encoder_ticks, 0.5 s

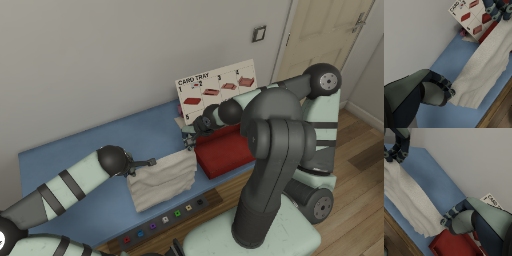R joints 150 24 64 125 55 -14 8, 410 -47 257, -12 10 -99, 98 14 -11, 0, tips 13 37 102, 14 48 105, 3 45 104, -11 41 103. L joints 139 49 74 132 71 -9 -10, 408 153 239, -12 -10 -99, -98 14 10, 0, tips 15 -40 101, 18 -52 105, 3 -52 104, -11 -47 102. Torso joints 764. Base. Camera -87 206 911, 62 -33 -71, -47 -88 0
3756,2323,2778,3468,2671,1891,2134,0,13,37,102,14,48,105,3,45,104,-11,41,103,3633,2606,2890,3555,2859,1946,1940,0,15,-40,101,18,-52,105,3,-52,104,-11,-47,102,764,0,0,2048

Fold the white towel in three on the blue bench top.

3756,2322,2779,3467,2671,1889,2135,0,16,58,91,17,31,98,4,40,101,-11,42,103,3633,2606,2890,3554,2859,1946,1940,0,16,-57,92,17,-38,100,3,-45,102,-11,-47,102,764,0,0,2048
